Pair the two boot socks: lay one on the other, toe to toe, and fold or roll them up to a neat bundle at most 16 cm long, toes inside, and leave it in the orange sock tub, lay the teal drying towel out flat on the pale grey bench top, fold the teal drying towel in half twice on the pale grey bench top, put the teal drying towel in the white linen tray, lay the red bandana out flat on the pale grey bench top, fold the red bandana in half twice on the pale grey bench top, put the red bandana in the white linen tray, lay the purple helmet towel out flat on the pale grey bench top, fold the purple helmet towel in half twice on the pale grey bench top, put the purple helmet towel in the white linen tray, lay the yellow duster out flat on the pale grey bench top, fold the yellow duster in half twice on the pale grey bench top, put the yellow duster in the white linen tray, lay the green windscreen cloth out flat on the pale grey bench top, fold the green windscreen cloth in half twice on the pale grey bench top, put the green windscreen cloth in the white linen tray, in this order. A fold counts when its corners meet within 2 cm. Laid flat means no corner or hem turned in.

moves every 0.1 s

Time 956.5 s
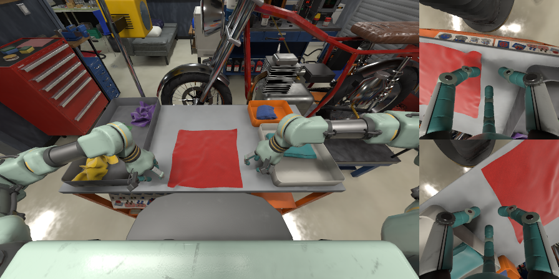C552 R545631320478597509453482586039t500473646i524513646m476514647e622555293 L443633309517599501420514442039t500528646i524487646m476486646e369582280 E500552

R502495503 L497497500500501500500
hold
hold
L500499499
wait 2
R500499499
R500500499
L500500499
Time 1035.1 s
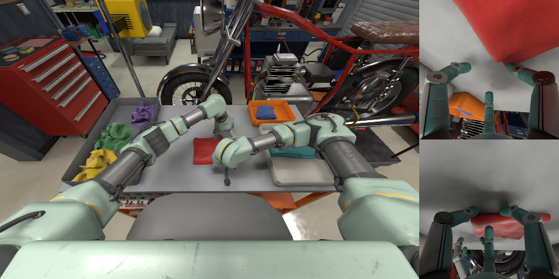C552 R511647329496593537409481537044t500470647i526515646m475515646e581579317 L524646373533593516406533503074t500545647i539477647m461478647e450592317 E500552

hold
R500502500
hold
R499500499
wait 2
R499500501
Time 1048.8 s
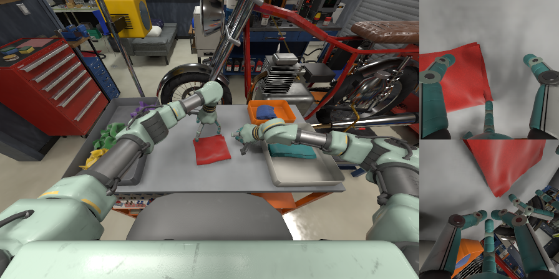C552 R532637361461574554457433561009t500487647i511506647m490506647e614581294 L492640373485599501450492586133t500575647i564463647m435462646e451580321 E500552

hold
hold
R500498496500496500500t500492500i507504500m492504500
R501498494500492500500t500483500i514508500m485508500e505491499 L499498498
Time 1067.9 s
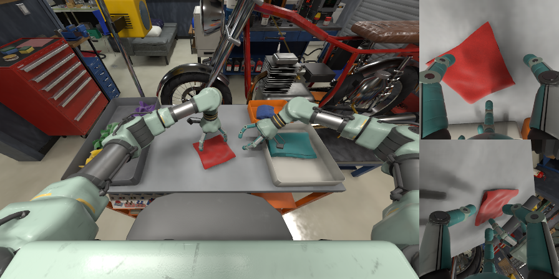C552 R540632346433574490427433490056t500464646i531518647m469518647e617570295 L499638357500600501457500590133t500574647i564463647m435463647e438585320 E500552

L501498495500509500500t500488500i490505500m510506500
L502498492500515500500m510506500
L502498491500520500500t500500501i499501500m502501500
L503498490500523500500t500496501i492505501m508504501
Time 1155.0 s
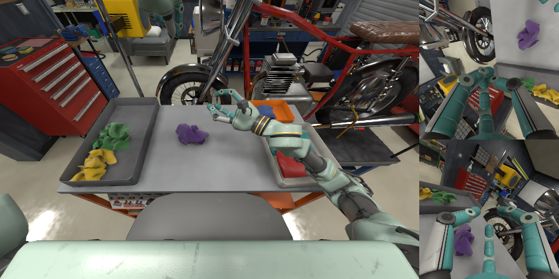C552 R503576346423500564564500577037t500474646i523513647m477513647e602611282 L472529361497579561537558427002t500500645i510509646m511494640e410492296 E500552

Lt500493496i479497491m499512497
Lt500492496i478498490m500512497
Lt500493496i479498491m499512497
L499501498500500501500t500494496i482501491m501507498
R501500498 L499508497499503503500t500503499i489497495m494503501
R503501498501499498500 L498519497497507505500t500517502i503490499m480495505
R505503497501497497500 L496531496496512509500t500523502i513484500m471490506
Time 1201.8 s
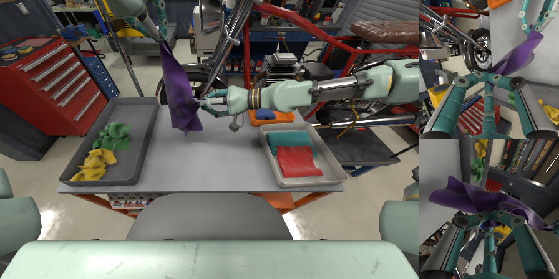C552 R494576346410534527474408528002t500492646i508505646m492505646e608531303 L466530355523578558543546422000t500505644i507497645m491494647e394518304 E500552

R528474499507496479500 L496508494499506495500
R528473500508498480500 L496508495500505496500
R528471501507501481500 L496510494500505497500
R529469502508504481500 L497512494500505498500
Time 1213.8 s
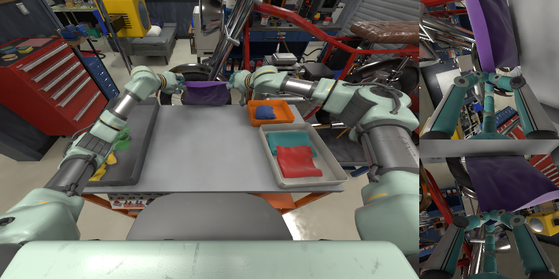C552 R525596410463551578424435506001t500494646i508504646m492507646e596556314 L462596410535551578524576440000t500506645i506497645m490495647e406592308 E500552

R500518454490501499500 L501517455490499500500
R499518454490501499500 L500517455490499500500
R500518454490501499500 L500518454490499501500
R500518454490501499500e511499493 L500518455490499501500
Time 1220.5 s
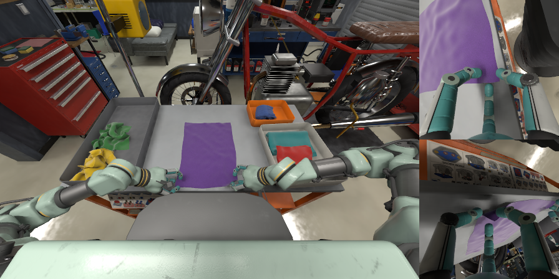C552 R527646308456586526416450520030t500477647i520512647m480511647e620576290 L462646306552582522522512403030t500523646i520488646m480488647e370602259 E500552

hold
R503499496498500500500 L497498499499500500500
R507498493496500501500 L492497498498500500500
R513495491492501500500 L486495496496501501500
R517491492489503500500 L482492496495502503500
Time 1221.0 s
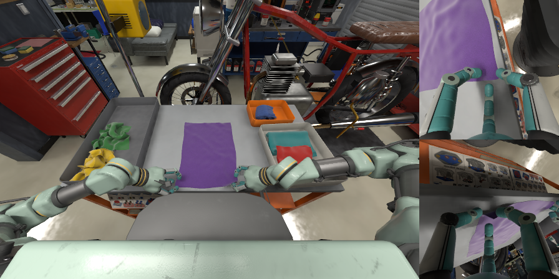C552 R529646306455587523416451522030t500477647i520512647m480511647e622575289 L460646305552583520522510403030t500523646i520488646m480488647e368600258 E500552

R518486496486506498500 L481487497494505507500
R518482500485509496500 L482483500495507510500
R515479504485510494500e498465512 L485478503495508512500
R513477505486511493500 L488476505496508512500
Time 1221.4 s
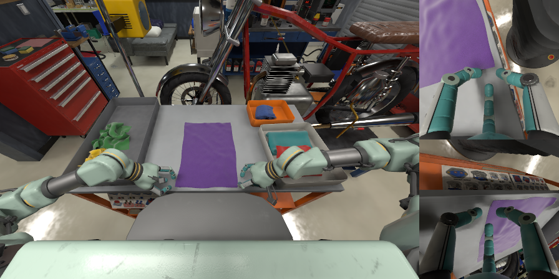C552 R535641305460591512417458537030t500477647i520512647m480511647e624566289 L454642305545588512515506401030t500523646i520488646m480488647e366593263 E500552

R510479504489509495500 L492478506497506510500
R507483503492506496500 L495483504498505507500
R504489501495503498500 L498489502
hold
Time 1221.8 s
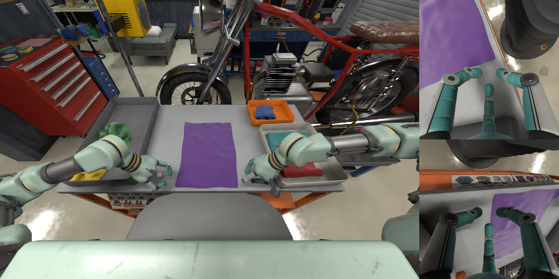C552 R538636306465593506419466547030t500477647i520512647m480511647e623557291 L451636306538592508509504400030t500523646i520488646m480488647e367589270 E500552

hold
hold
hold
R498499500500500499500t500492500i507504500m493504500 L503500501500504502500t500509500i507496500m492496500
R495499502500500497500t500484500i514508500m486508500 L506500502501508503500t500517500i515492500m485492500
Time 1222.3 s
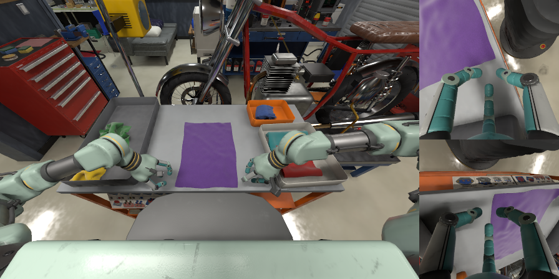C552 R538635307465594505419468548033t500475647i521512647m479512647e623557292 L451635307537593507508504400033t500525647i521488646m479488647e367589272 E500552

R491499504499500496500t500483500i515508500m485509500 L510500504502513506500t500517500i515492500m485492500
R488499506499500494500 L513501505503517507500e520510526
R486499506498500494500i505503500 L514500506504520508500
R485499506499500493500 L515500506504521508500
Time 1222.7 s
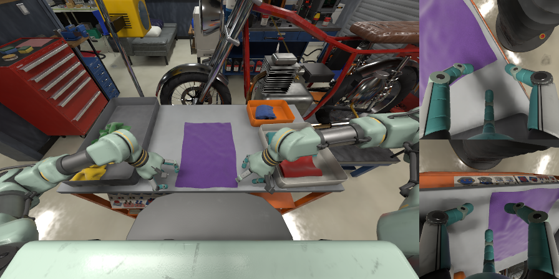C552 R534636308471596503417473548066t500459647i535520647m465520647e617555299 L455636309532595503490507401065t500541647i535480647m465480647e373591279 E500552

R484500505498501494500 L515500506504521508500
R484501505499501494500 L516500505504521508500
R484501505498500494500 L516500505504521509500
R484501506499500493500 L515500505504522509500
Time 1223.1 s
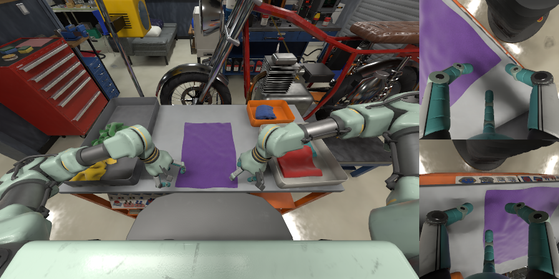C552 R530636310477597502416480549067t500459647i535520647m464521647e608554307 L460637311523597501466509406066t500541647i536480646m464480647e381592289 E500552

R484501506499500493500 L515501505503522508500
R484502505499500493500 L515502505503522508500
R484504505499500493500 L515504505502522507500e528504522
R483505504500500493500 L516506506502522507500
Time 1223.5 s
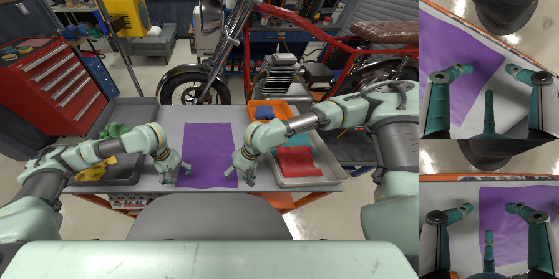C552 R525637312485599500414487550067t500459647i535520647m464521647e597552314 L464638313514599500443508418066t500541647i536480646m464480647e389592297 E500552

R483508504500500493500 L516508505502522507500
R482510504500500493500 L516510504502522507500
R482513504500500493500 L516512505502522508500
R483514503501500493500 L516514505502521507500
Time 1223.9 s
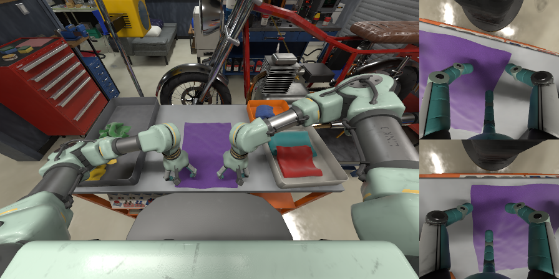C552 R519640314493600500413494550067t500459647i535520647m464521647e586552319 L469641314506600499424504435066t500541647i536480646m464480647e398594303 E500552

R486513502501500494500 L514512504502518506500
R490510501500500495500 L511509502502513504500e519509505
R494505500500500497500 L506505500501508503500e512507502
hold
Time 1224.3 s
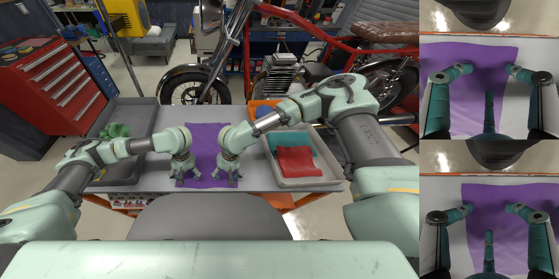C552 R515644315499600500413500550067t500459647i535520647m464521647e577553322 L473645316500600500414500449066t500541647i536480646m464480647e405596305 E500552

hold
R500499499 L501499498
hold
hold
R500502499 L501502499
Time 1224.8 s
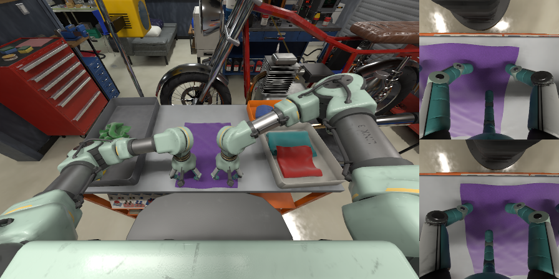C552 R515645315500600500413500550067t500459647i535520647m464521647e576554322 L473645316500600500413500450066t500541647i536480646m464480647e405597305 E500552

R500505499 L501505499
R500508498 L501507498
R500509498 L500508498
R500509498 L500508498
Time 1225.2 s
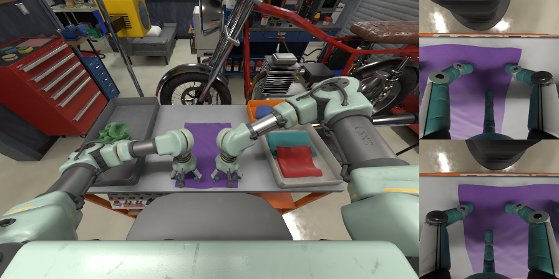C552 R515647315500600500413500550067t500459647i535520647m464521647e576555322 L473648316500600500414500450066t500541647i536480646m464480647e405598304 E500552

R500508499 L500508498
R500505499 L500506498
hold
Lm500499500
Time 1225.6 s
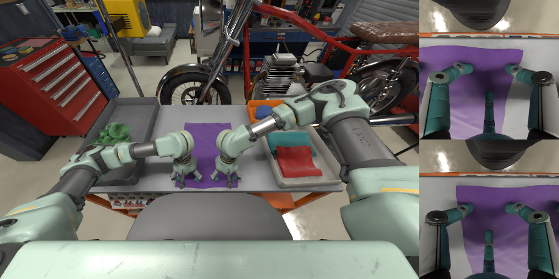C552 R515649315500600500413499550067t500458647i535520647m464520647e576557323 L473649316500600501414500450066t500542646i536480646m464480647e405600303 E500552

Lm500499500
hold
Ri501501500m501501500
R501502498 L500502498i500499500
R501502496t500501499 L500502496i500499501
R501502493 L500502492
R500502490 L500502488m500499501
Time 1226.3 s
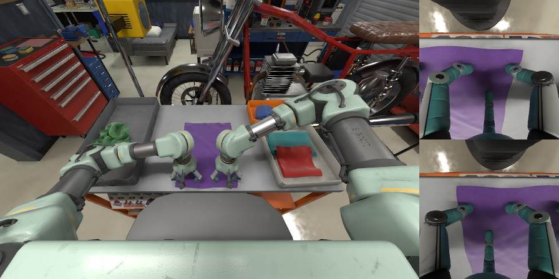C552 R515649315500600500413499550066t500459646i535521646m464521647e576557323 L473649316500600501414500450066t500541646i535479646m464480646e405600303 E500552

R500501487 L500502485
R501502486i502500500 L500502484t500500501i503500501
R501501485t500499500 L499502484
R502501485t500499501m501499500 L499502484i503500501
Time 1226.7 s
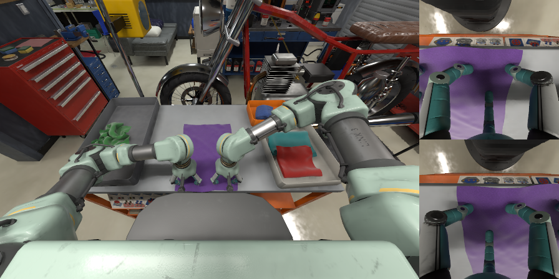C552 R515649311499600501413499550067t500459646i535521646m464522646e575558323 L474649311500600501414501450067t500541647i535479647m463478647e405600303 E500552

R502501485 L499502484
R502501485 L500503484t500501500i503500501m502501500e500506496
R501501486 L500503485e500507495
R501501488 L500503487i503500500
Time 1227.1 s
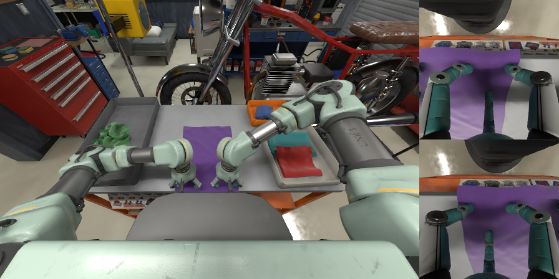C552 R515649307500600500413499549067t500460647i536521646m464521646e575558323 L474649307500600501414501450066t500540647i535479647m464479647e405600302 E500552

Rt500498500i501499501 L500502490t500501500
Rm500499500 Lm501501500
R500501497 Lt500502500
hold
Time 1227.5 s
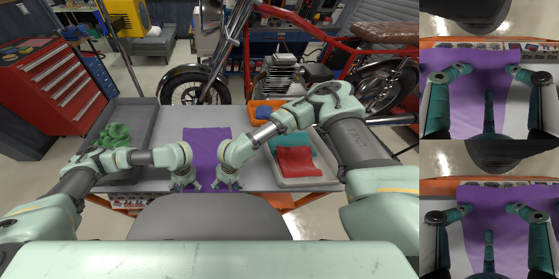C552 R515649306499600500413499550067t500458646i536521647m464520646e575558323 L474649305500600501414500450067t500542647i536479646m464479647e405601302 E500552

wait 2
R502493498500499502500t500490500i510505500m492505500 L498494498500500498500t500510500i510495500m493496500
R505484498500498505500t500486500i514507500m488507500 L495485499500500495500t500515500i514493500m489494500
R510476499500497510500t500487500i513507500 L491476500500501490500t500515500i513493500m488493500
R515472499500496515500t500496500i504503500m495503500 L487471500500502485500t500504500i503497500m494497500
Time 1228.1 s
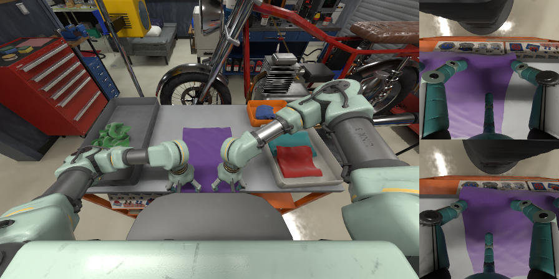C552 R516647305496600500413497549087t500447647i545525647m456525647e579556321 L473647305503600501414503450087t500553647i546474647m457475647e401599301 E500552

R521475498500496519500t500502500i499500500m500501500 L482473497500503481500t500498500i498500500m499499500e454503461
R525479496500497522500m501500500 L479478495500503478500t500496500m501501500e450508449
R528484494500497523500 L476483494501504477500
R528487492500498523500 L475488493501504477500
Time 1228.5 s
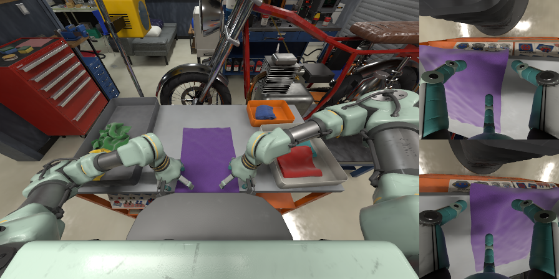C552 R522639305476597499413479545090t500447647i546526647m454527647e604557309 L468639304524597500415521452091t500553647i546473647m454473647e386601287 E500552

R526490491500498523500i499500500 L476491493501504477500
R522493491500498523500 L478493493502504478500
R518495490504496521500 L481495493505505479500
R514497489508495519500 L483497491509506481500
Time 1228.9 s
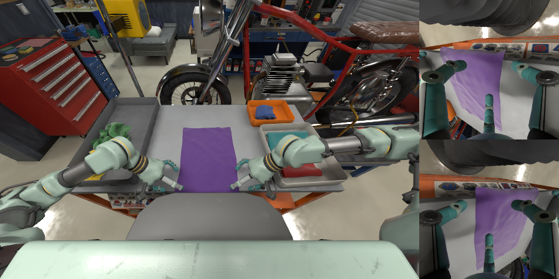C552 R530636302449586498422455542090t500448647i546526647m454527646e624561290 L460636302550586499422545457090t500553647i546473647m454474647e372600267 E500552

R511498486512493517500 L486499488513507483500e479497442
R510499483514492517500 L488500486515507484500
R508500483515492517500 L491500484516508484500
R507500483515492517500 L492500483515508484500
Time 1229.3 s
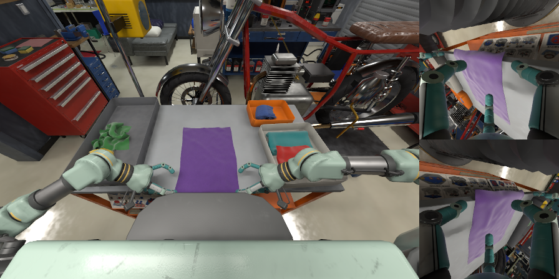C552 R532635299435576504428437531090t500448647i546526647m454527646e633564274 L457635299564576505428562469090t500553647i546473647m454474647e365598248 E500552

R506500485514493516500 L493500485515507485500
R505501487514494515500 L494501487514506485500
R505507491512498514500 L495507491513502486500
R504515493510504513500e503513482 L496516493510496487500
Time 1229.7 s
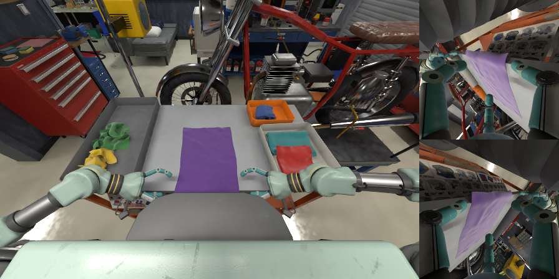C552 R534635294421560510441420513090t500448647i546526647m454527646e637565265 L455635295578561512440579487090t500553647i546473647m454474647e362595235 E500552

R503528495507510512500e499524487 L498527495508490488500
R499537497505514510500e495534491 L501537497505486489500e528534452
R495537499503514508500e491534501 L506537499503486492500
R492529502502511506500e489528507 L509529502502489495500
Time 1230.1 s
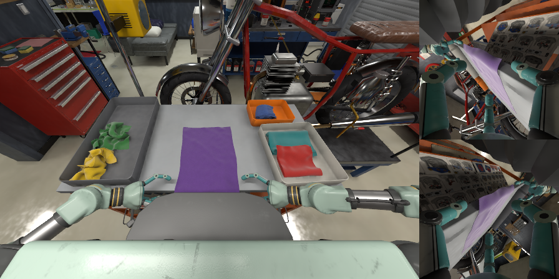C552 R534645294416549524453413514090t500448647i546526647m454527646e636574262 L455645295583549526453587486090t500553647i546473647m454474647e369604220 E500552

R493518503e491518509 L509518502
R495509502501503501500 L505509502501497499500
L502502501
hold
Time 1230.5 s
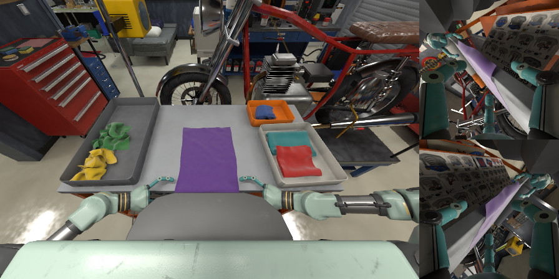C552 R532650295417547530456412516090t500448647i546526647m454527646e634579264 L457650296583547531456588484090t500553647i546473647m454474647e374610217 E500552

hold
hold
R494500501 L506501501
R488500504 L512503504
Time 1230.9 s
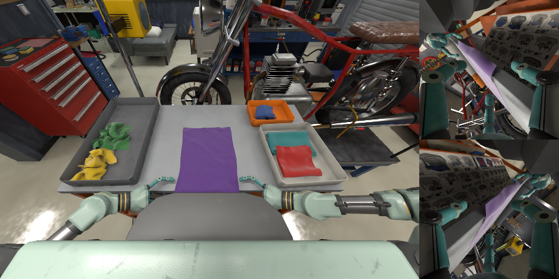C552 R532650295417547530456412516090t500448647i546526647m454527646e634579265 L457650296583547531456588485090t500553647i546473647m454474647e374610217 E500552

R482500506 L518504507
R480500506 L521503507
R479500505 L522502507
R480500504 L521500506
